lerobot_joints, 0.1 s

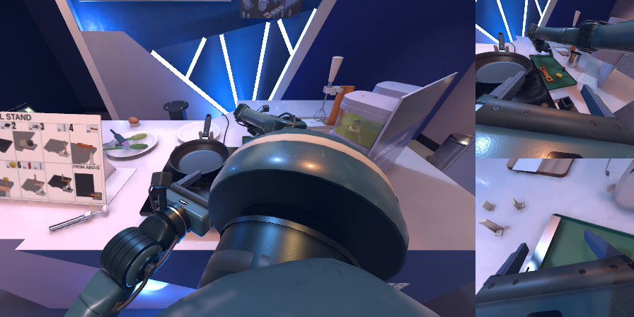R joints 14 74 -14 45 -147 81 94, 216 -847 47, -42 -55 -72, -80 59 2, 110. L joints 46 -11 -78 101 -133 34 0, 219 -332 189, -13 -97 -19, -99 13 -1, 110. Torso joints 336. Base. Head -68 38. Camera 62 -80 496, 30 -73 -62, -93 -37 0
{"right_j1.pos": 14.3, "right_j2.pos": 74.4, "right_j3.pos": -13.6, "right_j4.pos": 45.2, "right_j5.pos": -146.6, "right_j6.pos": 81.3, "right_j7.pos": 93.6, "right_grip.pos": 100, "left_j1.pos": 45.7, "left_j2.pos": -10.9, "left_j3.pos": -78.5, "left_j4.pos": 100.6, "left_j5.pos": -133.1, "left_j6.pos": 34.4, "left_j7.pos": 0.1, "left_grip.pos": 100, "t1.pos": 335.9, "forward.pos": 0.0, "left.pos": 0.0, "turn_left.pos": 0.0, "pan.pos": -68.0, "tilt.pos": 38.0}

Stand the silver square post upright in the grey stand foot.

{"right_j1.pos": 17.3, "right_j2.pos": 73.2, "right_j3.pos": -17.2, "right_j4.pos": 42.1, "right_j5.pos": -146.8, "right_j6.pos": 78.8, "right_j7.pos": 93.5, "right_grip.pos": 100, "left_j1.pos": 45.7, "left_j2.pos": -10.9, "left_j3.pos": -78.5, "left_j4.pos": 100.6, "left_j5.pos": -133.1, "left_j6.pos": 34.4, "left_j7.pos": 0.1, "left_grip.pos": 100, "t1.pos": 335.5, "forward.pos": 0.0, "left.pos": 0.0, "turn_left.pos": 0.0, "pan.pos": -68.0, "tilt.pos": 38.0}
